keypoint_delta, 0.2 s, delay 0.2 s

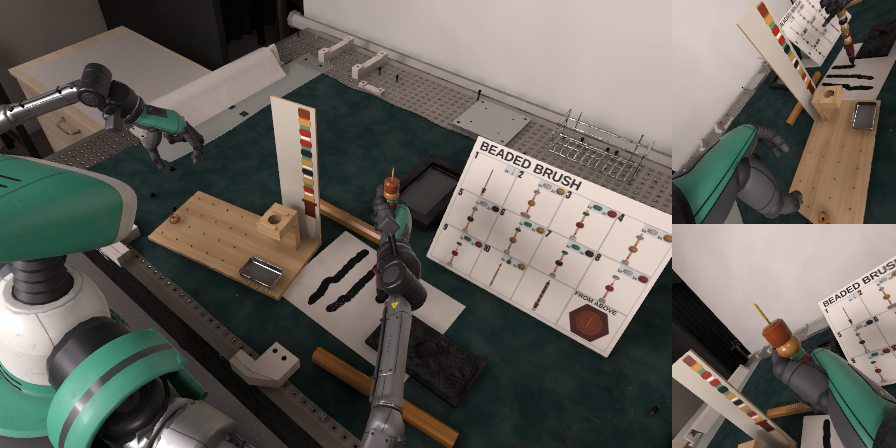R 47 654 680, -65 26 72, 73 -6 68, 0, tips 52 85 79, 21 46 76, 6 39 65, -10 36 60, -28 89 109. L -344 673 844, 0 100 0, -93 0 -36, 56, tips 15 -11 124, 24 -82 125, 6 -82 125, -10 -40 66, -21 -39 59. Base. Camera 1706, 0 72 70, 100 1 0

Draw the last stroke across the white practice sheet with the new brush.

R480501477495499496495499497t498502498i500500499m499501498r499503498l500500500 L500500500503500501495500498t500500500m500500500r499500499l500500500 B500500500
